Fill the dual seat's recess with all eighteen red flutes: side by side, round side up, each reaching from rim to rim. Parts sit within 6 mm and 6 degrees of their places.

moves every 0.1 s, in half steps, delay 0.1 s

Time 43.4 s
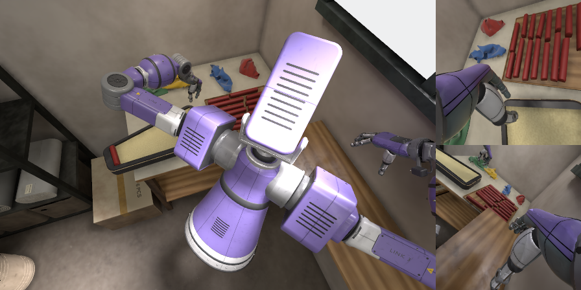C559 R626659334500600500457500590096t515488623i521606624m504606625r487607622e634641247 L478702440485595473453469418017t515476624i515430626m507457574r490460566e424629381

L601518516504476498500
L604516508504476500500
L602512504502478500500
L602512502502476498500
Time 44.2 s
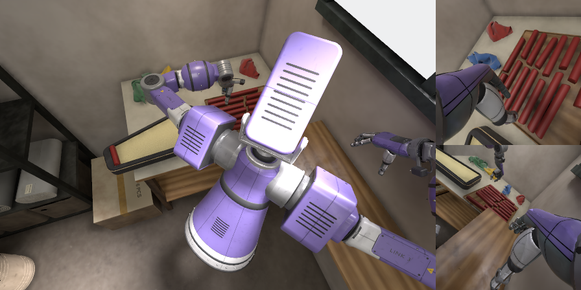C559 R626659334500600500457500590096t515488623i521606624m504606625r487607622e634640247 L518708441495596472481471406017t515476624i515430626m507457574r490460566e441655407

L601514486502476500500
L603514484502476500500
L597516479502478500500
L594518475502480500500
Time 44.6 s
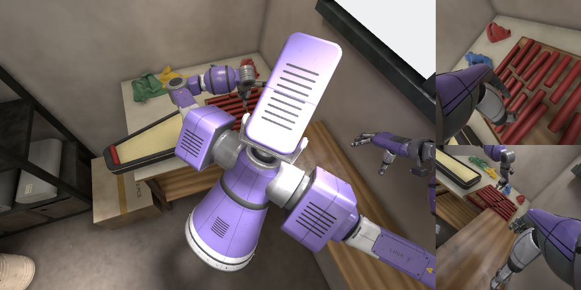C559 R626659334500600500457500590096t515488623i521606624m504606625r487607622e635641247 L539711439499596472497472404017t515476624i515430626m507457574r490460566e462668418

L600518468502478500500e609532518
L600516464502478500500e607508516
L603512458504480500500e609486516
L595510453504482500500e604472512
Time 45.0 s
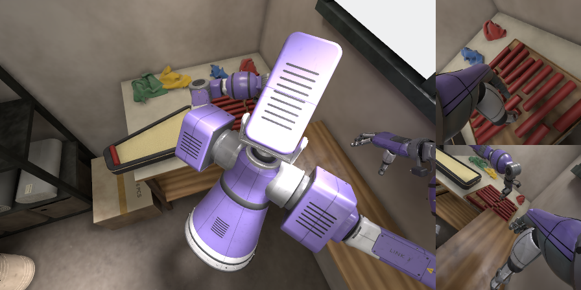C559 R626659334500600500457500590096t515488623i521606624m504606625r487607622e634641247 L560714432503596474513474404017t515476624i515430626m507457574r490460566e484674422

L589508451502482500500e600464508
L579506454500482500500e590460503
L566514458500482500500e580466496
L552526465502486498500e562474493
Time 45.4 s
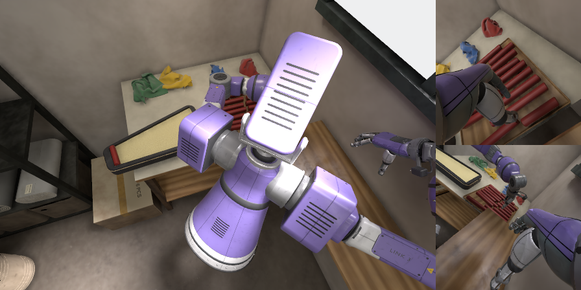C559 R626659334500600500457500590096t515488623i521606624m504606625r487607622e634641247 L579717421506597476527475407017t515476624i515430626m507457574r490460566e509666424

L535538476e540486492
L519548487500498500500
L506552494
L500554498
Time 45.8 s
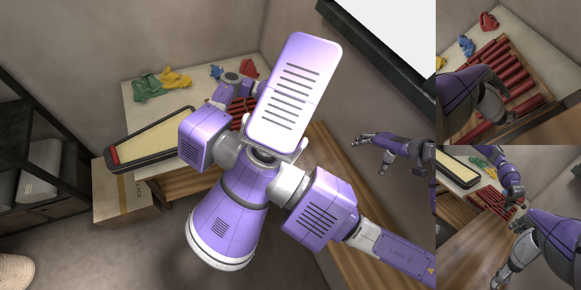C559 R626659334500600500457500590096t515488623i521606624m504606625r487607622e634640247 L584725418507597477530476408017t515476624i515430626m507457574r490460566e515664422

L498548500
L498542500e498514496
L500534498
L502524498
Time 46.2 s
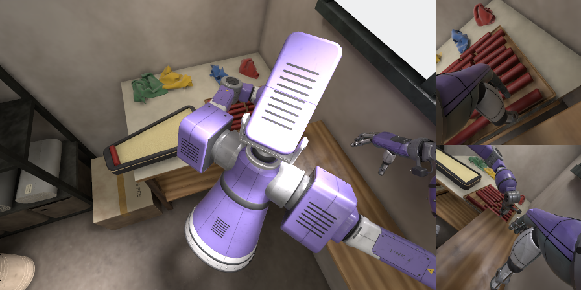C559 R626659334500600500457500590096t515488623i521606624m504606625r487607622e634640247 L584734417507597477530476408017t515476624i515430626m507457574r490460566e515669421

L500514500
L500504500
hold
hold
hold
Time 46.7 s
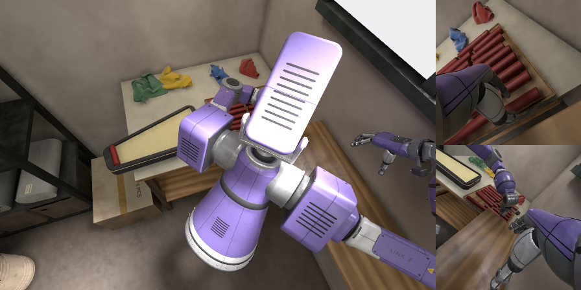C559 R626659334500600500457500590096t515488623i521606624m504606625r487607622e634640247 L584737417507597477530476408017t515476624i515430626m507457574r490460566e516671420

L500504502
L500512502
L500520502
L502524502500500498500
L502524504
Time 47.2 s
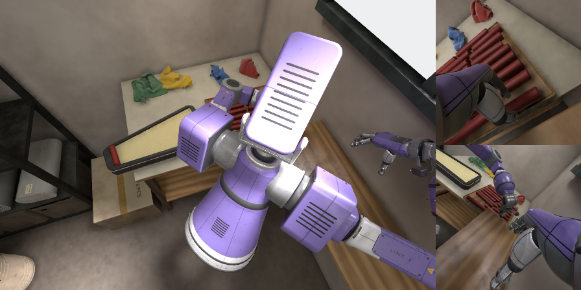C559 R626659334500600500457500590096t515488623i521606624m504606625r487607622e634640247 L585740418508597477530475408017t515476624i515430626m507457574r490460566e516672420

L500520504
L498512506
L497504510
L498504506
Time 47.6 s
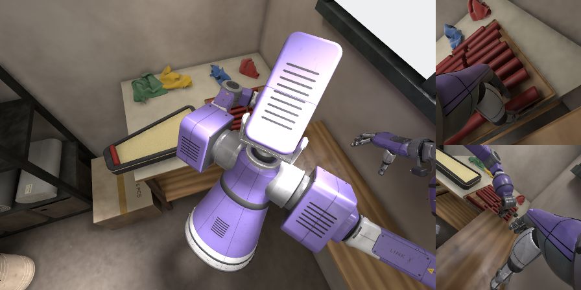C559 R626659334500600500457500590096t515488623i521606624m504606625r487607622e634640247 L584743419508597477530475408017t515476624i515430626m507457574r490460566e515674419

L502506498
L502510494
L502510496
L500508496
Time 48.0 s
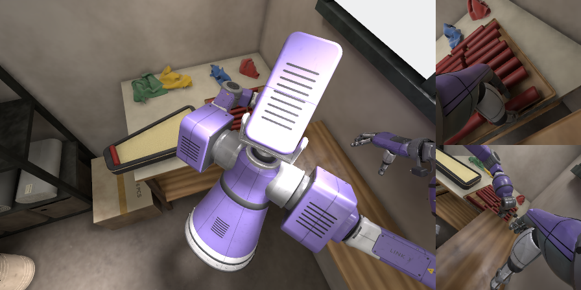C559 R626659334500600500457500590096t515488623i521606624m504606625r487607622e634640247 L585744419508597477530475408017t515476624i515430626m507457574r490460566e516674419

L500506498
L500504498
hold
hold
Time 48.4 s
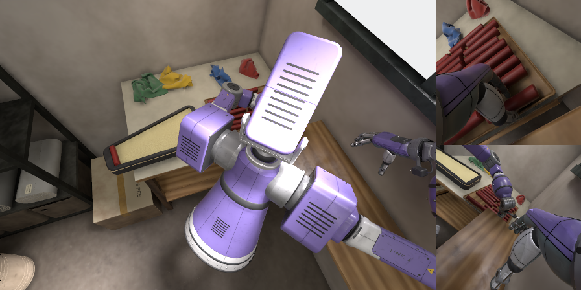C559 R626659334500600500457500590096t515488623i521606624m504606625r487607622e634640247 L585745418508597477530476408017t515476624i515430626m507457574r490460566e516675418

hold
Lt500495500i500506500
hold
Li500506500
Lt500499500i500503500
Lt501495499i501506498m500500499r500500499
Lt501491498i501509497m500500497r500500497
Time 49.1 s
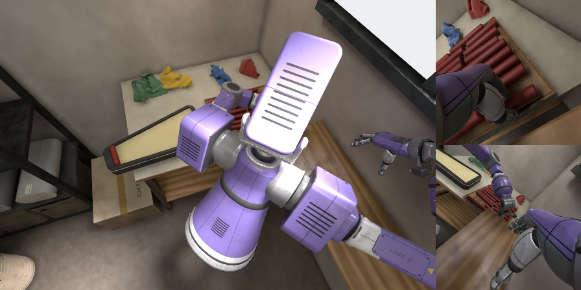C559 R626659334500600500457500590096t515488623i521606624m504606625r487607622e634640247 L585745418508597477530476408012t515473625i515434626m507457574r490460566e516675418

hold
Lt501490498i501509498m500500497r500500497
Lm500500497r500500497
Lm500500497
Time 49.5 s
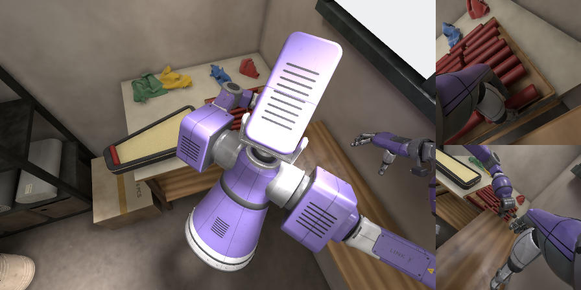C559 R626659334500600500457500590096t515488623i521606624m504606625r487607622e634640247 L585745418508597477530476408011t515472625i515436625m507456571r490460563e516675418

Lm500500497r500500497
L500498502
L500492502m500500497r500499497
L498482502
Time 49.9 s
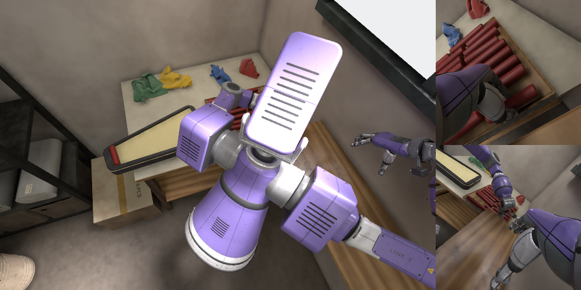C559 R626659334500600500457500590096t515488623i521606624m504606625r487607622e634640247 L585745418508597477530476408011t515472625i515435626m507456567r490459559e516675419

L498472500m500500497r500499498
L500466500e499478510
L502462500
L500462502m499499499r500499499
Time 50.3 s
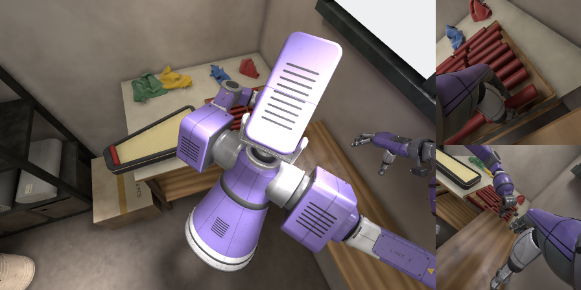C559 R626659334500600500457500590096t515488623i521606624m504606625r487607622e634640247 L584740418508597477530476408011t515472625i515435626m507456564r490458557e515673420

L500462504
L500472504
L502480504
L502488502
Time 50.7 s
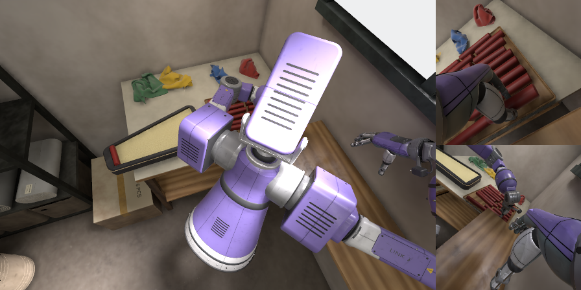C559 R626659334500600500457500590096t515488623i521606624m504606625r487607622e634641247 L584733419508597477530476408011t515472625i515435626m506455563r490457556e515669421

hold
hold
hold
L500492498
L500484498
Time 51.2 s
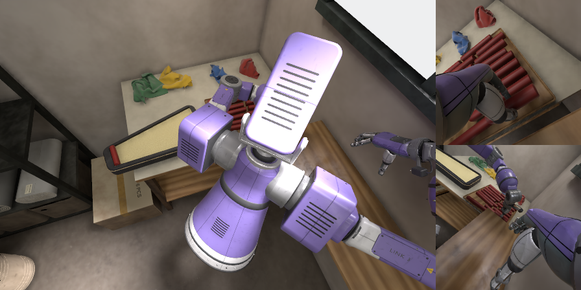C559 R626659334500600500457500590096t515488623i521606624m504606625r487607622e634641247 L585731419508597477530476408011t515472625i515435626m506455563r490457556e515668421

L498472500
L494466502
L486460507500502500500t500491497
L473462515498504500500e469474514
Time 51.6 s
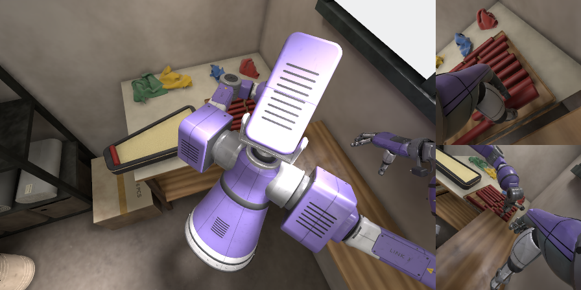C559 R626659334500600500457500590096t515488623i521606624m504606625r487607622e634641247 L584725419508597477529476408011t515472625i515435626m506455563r490457556e513665423

L454472528498510500500
L436484538496516500500
L421492546496518500500
L409496549496520500500
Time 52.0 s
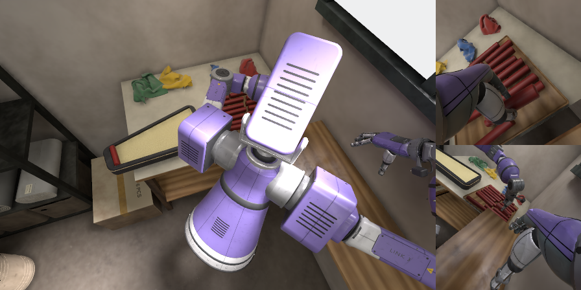C559 R627659334500600500457500590096t515488623i521606624m504606625r487607622e634641247 L573720425506597475522474406011t515471624i515435626m506455563r490457556e498661426

L405500545496520500500e390482500
L406502541496520500500
L402502537496520500500
L400502530496520500500
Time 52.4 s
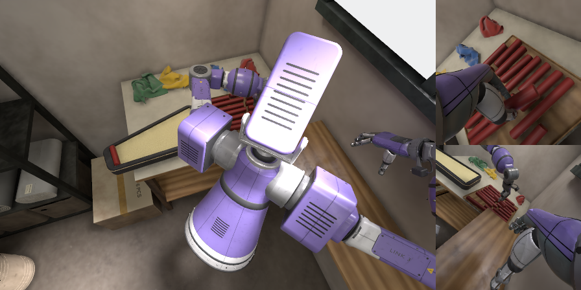C559 R626659334500600500457500590096t515488623i521606624m504606625r487607622e634640247 L553720435503596472507471404011t514471624i515435626m506455563r490457556e475658425

L400500524496522500500
L399500518494522500500
L397500512494522502500
L397498506496522502500
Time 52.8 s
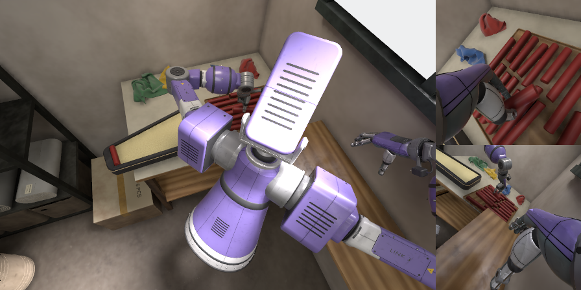C559 R626659334500600500457500590096t515488623i521606624m504606625r487607622e634640247 L532720439498595468493468406011t514471624i515435626m506455563r490457556e454655417

L396498502496522502500
L394500498496522500500
L392500496496522500500
L394498492496522502500
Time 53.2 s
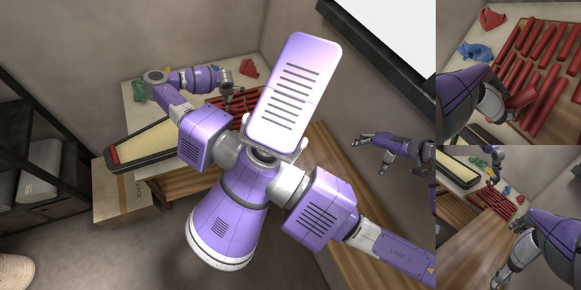C559 R626659334500600500457500590096t515488623i521606624m504606625r487607622e634640247 L510720439493594467478466409011t514471624i515435626m506455563r490457556e437650404

L396498488494522502500
L399498484494522502500e446478429
L397500482496522502500
L399500482498522502500
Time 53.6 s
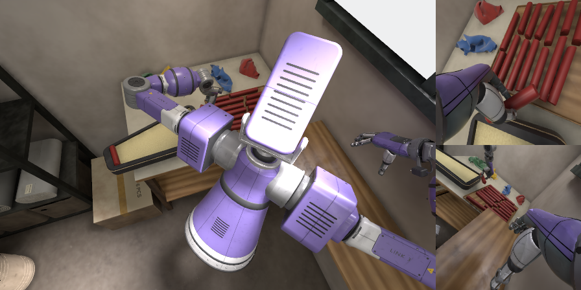C559 R626659334500600500457500590096t515488623i521606624m504606625r487607622e634641247 L488720436486593465464463415011t514471624i515435626m506455563r490457556e425645389

L395502476496522504500
L399500472496520504500e470482428
L398502468496520502500
L400502468496520502500
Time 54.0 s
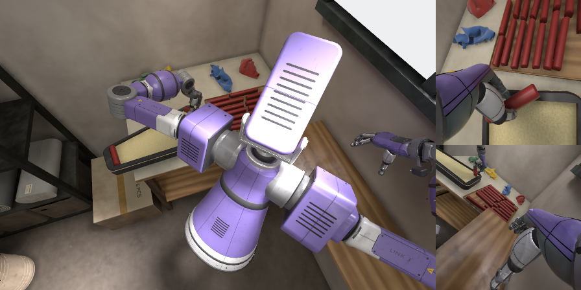C559 R626659334500600500457500590096t515488623i521606624m504606625r487607622e634641247 L467720431479592466452460422011t514471624i515435626m506455563r490457556e419640373

L404502469496520502500e483486439
L406504467496518504500
L404502463498518504500
L400500456498520504500e493492438
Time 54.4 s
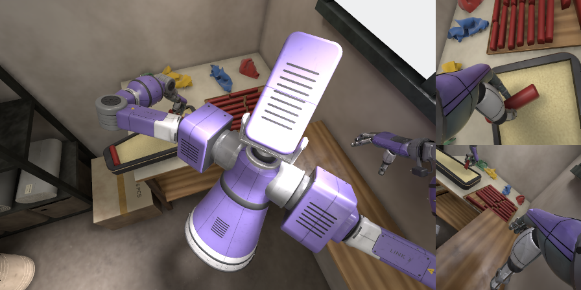C559 R626659334500600500457500590096t515488623i521606624m504606625r487607622e634640247 L449720426475591467444458429011t514471624i515435626m506455563r490457556e417638364

L402500452498518502500
L405502449496518502500
L409500445496518504500e497500444
L413500445498516504500
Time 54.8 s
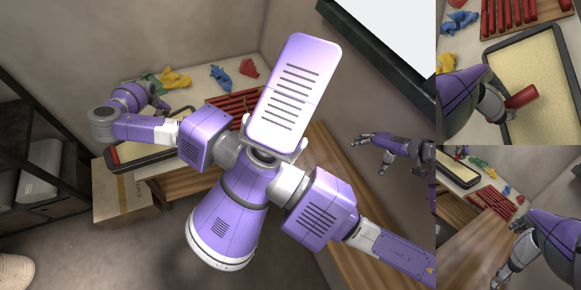C559 R626659334500600500457500590096t515488623i521606624m504606625r487607622e634641247 L426720414468590469435456439011t514471624i515435626m506455563r490457556e415637348

L413498443498516504500
L411498441498516502500
L417498435498516502500
L420498429498516504500
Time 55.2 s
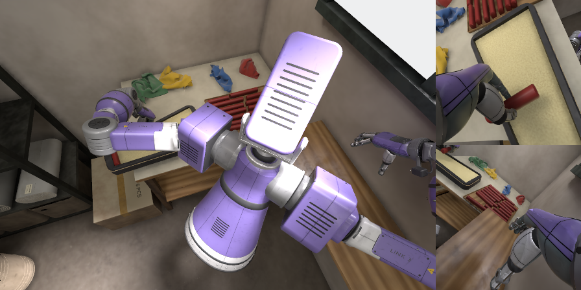C559 R626659334500600500457500590096t515488623i521606624m504606625r487607622e634640247 L410720404464589472430454446011t514471624i515435626m506455563r490457556e416637340

L422502426498514504500
L424506430498514504500
L435510440498514502500e505500476
L449514451498512502500e504488492
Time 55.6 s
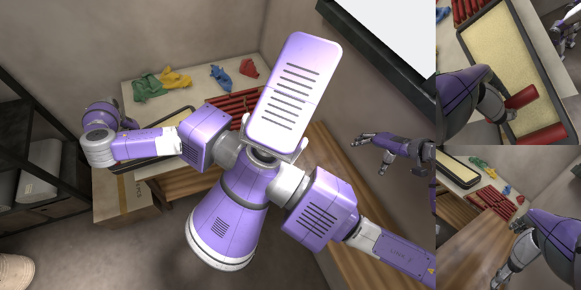C559 R626659334500600500457500590096t515488623i521606624m504606625r487607622e634640247 L391721387459588475425452455011t514471624i515435626m506455563r490457556e418638330

L466518470e502482508
L481522485e499486516
L490520493e497490516
L494518498
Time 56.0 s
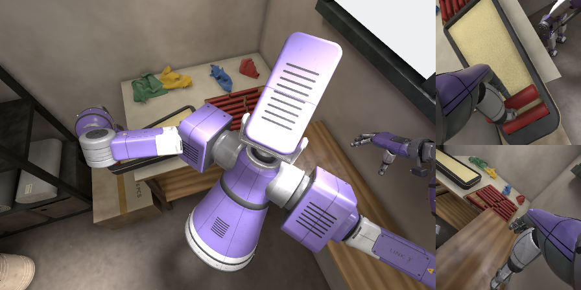C559 R626659334500600500457500590096t515488623i521606624m504606625r487607622e634641247 L385724382457587476423451459011t514471624i515435626m506455563r490457556e418636331

hold
hold
hold
L500502500e500490508
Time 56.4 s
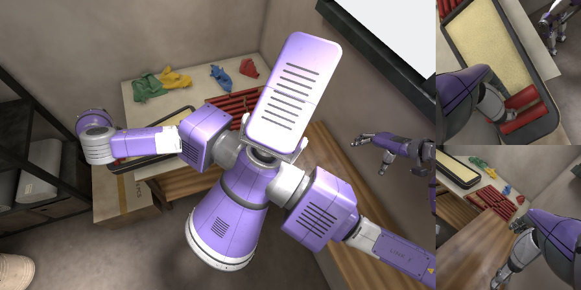C559 R626659334500600500457500590096t515488623i521606624m504606625r487607622e634640247 L384726382457587476423451459011t514471624i515435626m506455563r490457556e417636333

L500506502
L500512502e499492514
L500514504
L498516502t501492499i502510497
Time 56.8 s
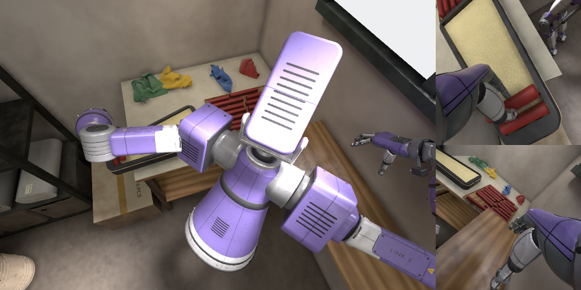C559 R626659334500600500457500590096t515488623i521606624m504606625r487607622e634640247 L384728382457587476423451458011t514471624i515435626m506455563r490457556e417634335

L500516502
L500518500502500502500
L500516500
L502514502
